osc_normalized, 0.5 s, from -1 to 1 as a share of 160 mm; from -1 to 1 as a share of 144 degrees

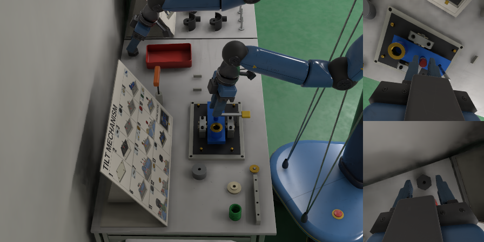R 676 -512 56, 41 -28 -87, -56 -83 0, 56. L 560 -40 90, 24 -5 -97, -18 -98 0, 25. Base. Camera 1071 986 1286, -24 -63 -74, -92 40 -4

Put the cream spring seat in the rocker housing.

[0.000, 0.000, 0.000, 0.000, 0.000, 0.000, -0.20, 0.005, 0.028, 0.117, 0.000, 0.000, -0.002, -0.19, 0.000, 0.000, 0.000]
